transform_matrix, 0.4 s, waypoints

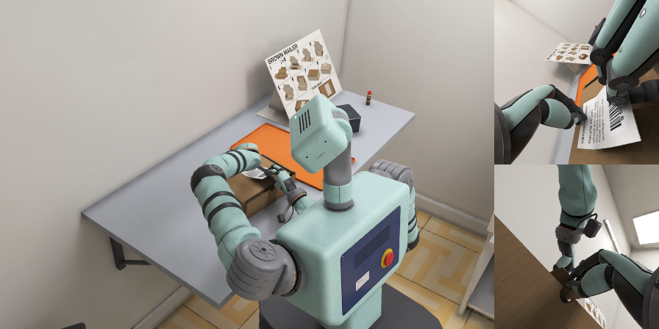R 478 -240 99, 93 -16 -32, 31 -5 95, 0, tips 13 35 103, 18 44 104, 4 45 104. L 571 -245 87, 33 -14 -93, -50 81 -30, 0, tips 11 -43 102, 18 -37 103, 3 -40 104. Base. Camera -404 751 1098, 57 -58 -59, -71 -71 0
right matrix: 0.170 0.312 0.935 0.478 0.986 -0.052 -0.162 -0.240 -0.002 0.949 -0.316 0.099; gripper: 0.000; thumb: 0.013 0.035 0.103; index: 0.018 0.044 0.104; middle: 0.004 0.045 0.104
left matrix: -0.797 -0.505 0.332 0.571 -0.571 0.808 -0.142 -0.245 -0.197 -0.303 -0.933 0.087; gripper: 0.000; thumb: 0.011 -0.043 0.102; index: 0.018 -0.037 0.103; middle: 0.003 -0.040 0.104
base: 0.000 0.000 0.000

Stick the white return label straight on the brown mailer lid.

right matrix: 0.169 0.313 0.935 0.478 0.986 -0.052 -0.161 -0.241 -0.002 0.948 -0.317 0.099; gripper: 0.004; thumb: 0.013 0.031 0.104; index: 0.018 0.048 0.104; middle: 0.004 0.049 0.104
left matrix: -0.794 -0.507 0.334 0.572 -0.574 0.807 -0.140 -0.245 -0.198 -0.303 -0.932 0.084; thumb: 0.017 -0.070 0.083; index: 0.015 -0.019 0.092; middle: 0.005 -0.029 0.097
base: 0.000 0.001 0.000
